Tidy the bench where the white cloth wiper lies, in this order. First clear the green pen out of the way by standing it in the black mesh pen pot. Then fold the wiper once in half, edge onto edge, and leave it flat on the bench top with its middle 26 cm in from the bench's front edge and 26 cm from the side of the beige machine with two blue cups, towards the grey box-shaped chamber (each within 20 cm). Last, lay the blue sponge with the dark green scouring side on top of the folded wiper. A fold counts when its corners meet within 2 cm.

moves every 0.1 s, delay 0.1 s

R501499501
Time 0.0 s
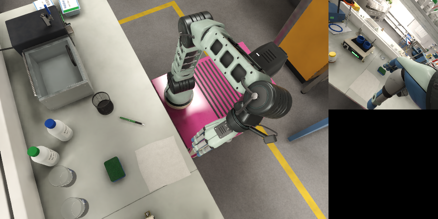C568 R535662285500600500410500457080t513490603i518589604m503590605r489590602l476588586e530657390

Rm500499500
Ri498500500m500484499r500491501l500498501
Ri496500500m500463488r500464495l502480506
Ri496500500m501452468r502446473l505455497
Ri497500500m502464463r502456456l506448473
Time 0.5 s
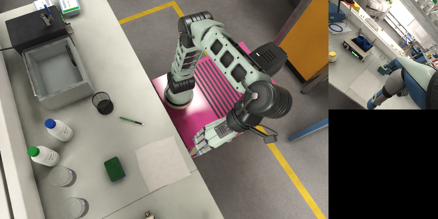C568 R535662285500600500410500457069t513490603i514589604m504553593r489554597l478567591e530657390

Rm502483472l504466460
Rm501496488
Rm500498494l500500487
Rt500501500m500500496r500500495l500501495
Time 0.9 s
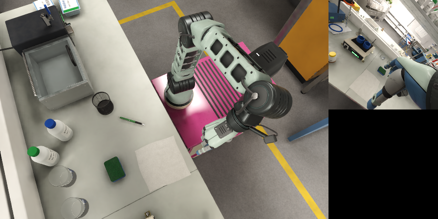C568 R535662285500600500410500457060t513489603i513589604m505537566r491533560l482532553e530657390

R498502502t500508501i500492501
R494505505500498500500t500511498i500489497
R487510509500496500500t500514492i500486491r500500499
R479516515500495500500t500513487i500488487
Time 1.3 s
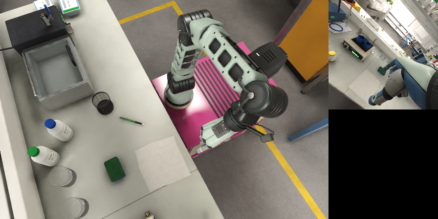C568 R532665287500600500411500454042t513501602i513576602m505537563r491533555l482533550e528657395

R473522519500494500500t500510489i500490490
R469526522500492500500t500511493i500490495
R466528523500491500500t500507498i500497499
R465529524499491500500t500507498i501493498m500500499r500500499
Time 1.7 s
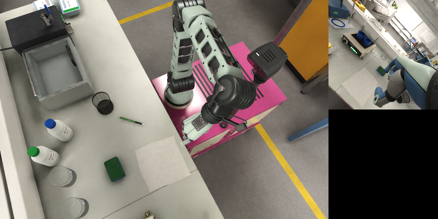C568 R519676296500600500417500445023t513514591i513564592m505537563r491533555l482533550e523657412

R465529524499491500500t501502500i501497500m500500499r500501500
R465529524500491500500t500502500m500499500e485506537
R465529523500491500500m500500501r500500501
R465529523500491500500t500500499i500498499
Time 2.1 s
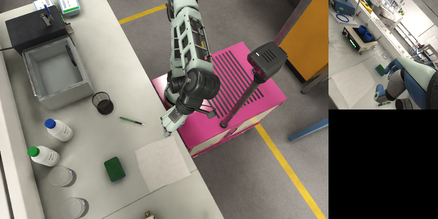C568 R503689307500600500425500434018t513517591i514561592m505536562r491534555l482533550e517659429

R465529523500492500500t501507498i501491497m500500498r500500498l501500499
R465529524500492500500t501500500i499500500m500500499r500500499l501500500e486510531
R466529523500491500500m499500500r501500500e484511529
R466529522500491500500t500497501m500500501r500500501l500500501e485511527
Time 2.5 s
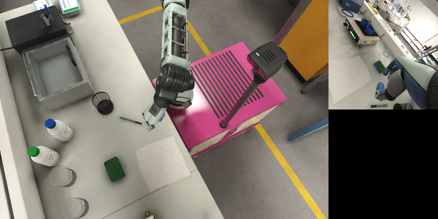C568 R490701316500600500433500426014t514520590i514557591m505536561r492534555l482533549e513662440

R466529523500491501500i500502500e485512526
R465529524500491501500e483513525
R465528523500492500500e482514523
R465529523500492500500e480515522
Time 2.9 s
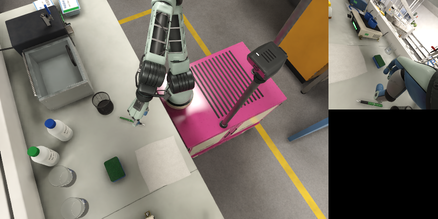C568 R473715328500600500445500416018t514518591i514561591m505536562r492534556l482533550e505669454

R466529523500491500500e478516522
R466528522500491500500e476518521
R467529521500492500500e476518520
R471531519500492501500e477518517
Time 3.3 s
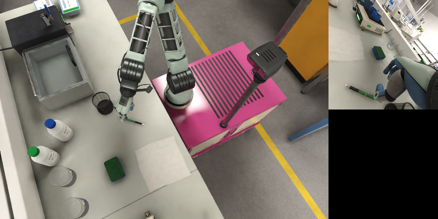C568 R459727337500600500455500410018t514518591i514561591m505536562r492534556l482533550e497675461

R477533516500493501500e479516514
R485535511500494500500e483512509
R492535506500496500500e488507503
R497532502500497500500
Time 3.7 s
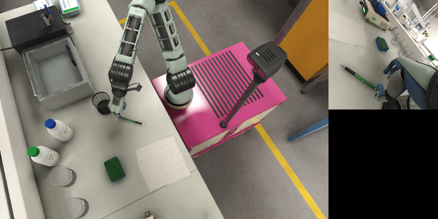C568 R450742344500600500465500406018t514518591i514561591m505536562r492534556l482533550e488682468

R500525500500498500500
R501516499
R501509499500499501500
hold
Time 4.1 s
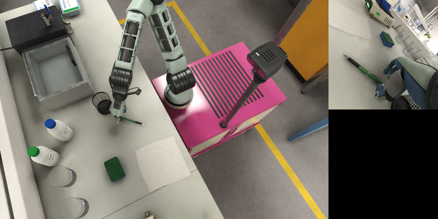C568 R450752344500600500467500405018t514518591i514561591m505536562r492534556l482533550e485682466

hold
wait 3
R502498500
hold
hold
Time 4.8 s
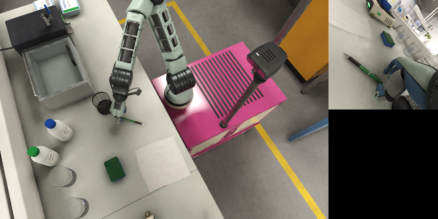C568 R450752344500600500468500405018t514518591i514561591m505536562r492534556l482533550e486682467

hold
R501500499
R501503498
R501505498500499500500
R500505498
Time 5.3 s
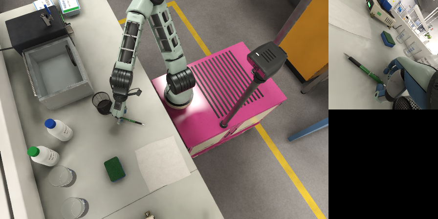C568 R450754343500600500468500405018t514518591i514561591m505536562r492534556l482533550e485682466

R500504499500499500500
R501504499501499500500
R501505499
R500505499500499500500
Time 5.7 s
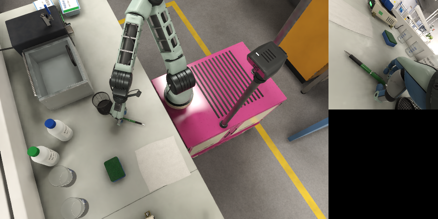C568 R450756343500600500469500405018t514518591i514561591m505536562r492534556l482533550e484682465

R500505499
R501504499
R502504500
R501505500
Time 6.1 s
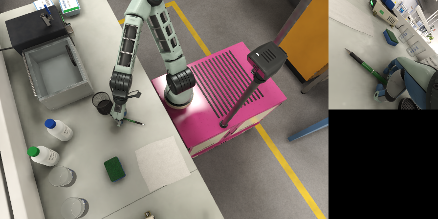C568 R450758343500600500470500405018t514518591i514561591m505536562r492534556l482533550e483681464

R501505500e498500499
R501505500e498501499
R501499500i500500501e502499499
Re503498499
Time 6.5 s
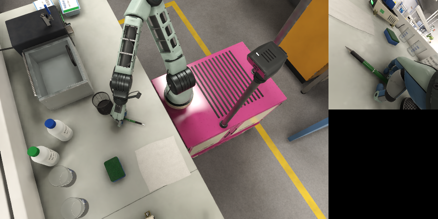C568 R450759343500600500470500405018t514518590i514561591m505536562r492534556l482533550e483681464

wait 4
Rt500505500i500496501
hold
Ri500495501
Ri500495500
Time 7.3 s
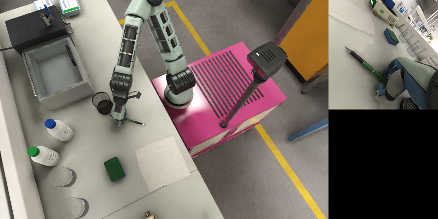C568 R450759343500600500470500405012t514522591i514558591m505536562r492534556l482533550e484681463

Rt500501500i500495500
Rt501502500i501495500
Rt501503500i501495501
Rt500503500i500496501
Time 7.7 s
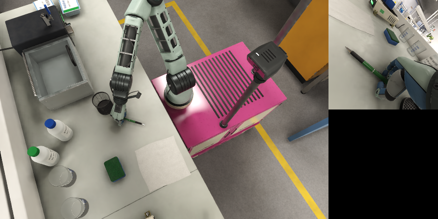C568 R450759343500600500470500405007t514524591i515552591m505536562r492534556l482533550e484681463

Rt500503500i500495500
Rt500503500i500495500
Rt500503500i501495500
Rt500499500i500499500
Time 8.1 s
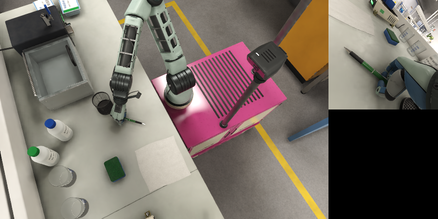C568 R450759343500600500470500405002t515527591i515547592m505536562r492534556l482533550e484681463

Rt500502498i500498498m500500499r500500499l500500499
Rt500503498i500497498m500500497r500500497l500500498
Rt501505498i501496498
Rm500500497l501500498
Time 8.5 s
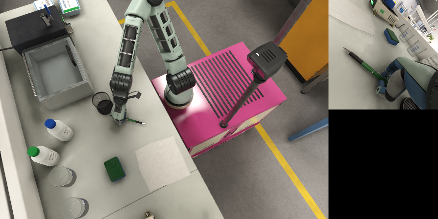C568 R450759343500600500470500405001t515527590i516546591m505536560r492534554l482533549e484681463

Rm500500497r500500498l501500498
Rr500500498
Rm500500497r500500498l500500498
hold
R501497500m500500498r500501498l500500498
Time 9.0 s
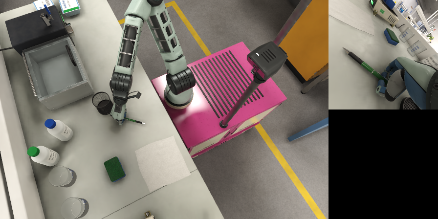C568 R450759343500600500470500405001t515527590i516546591m505537556r492534551l482533546e484681463

R502491500500501501500
R502484499501501502500
R502474499502502505500
R501463499503504508500m500501499r500501499l500501499e525489499
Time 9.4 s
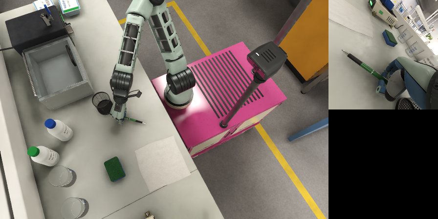C568 R450753343497600501468500405001t515527590i516546591m505537555r492535549l482533544e488679464

R501454500504506511500e531487497
R499450502505506513500e535486495
R495451506507507515500e535487494
R488455511508508517500e532488493
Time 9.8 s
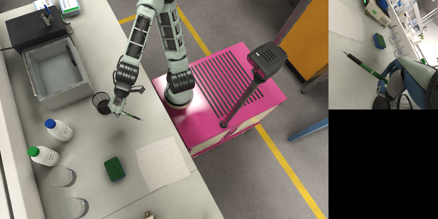C568 R448735344481598509461501408001t515527590i516546591m505537554r492535548l482534544e498675462

R480460516509508518500e529490493
R473463521511508519500e527491492
R470467524511509519500e524492491
R469468525511509520500e523492490
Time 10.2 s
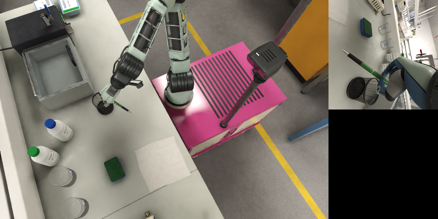C568 R436716354456585529448502415001t515527590i516546591m505537554r492535548l482534544e513670458

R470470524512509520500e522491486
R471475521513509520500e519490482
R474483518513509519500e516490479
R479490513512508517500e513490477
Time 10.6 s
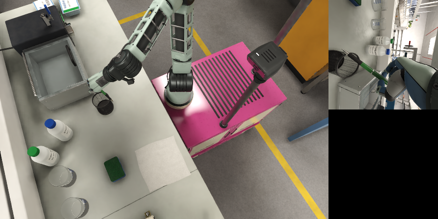C568 R424705364442566548438501422001t515527590i516546591m505537554r492535548l482534544e520667453

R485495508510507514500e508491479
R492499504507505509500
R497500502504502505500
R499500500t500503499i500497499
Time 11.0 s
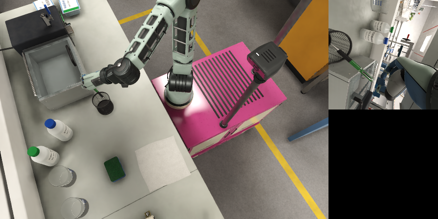C568 R418703368437548561431500428000t515531589i516543590m505537554r492535548l482534544e523663444

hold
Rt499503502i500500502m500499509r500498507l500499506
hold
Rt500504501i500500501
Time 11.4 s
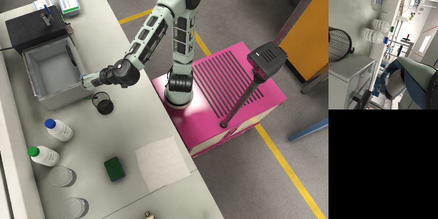C568 R418703367436547561431500428000t515532590i516543591m506536558r492534552l482533546e523663444

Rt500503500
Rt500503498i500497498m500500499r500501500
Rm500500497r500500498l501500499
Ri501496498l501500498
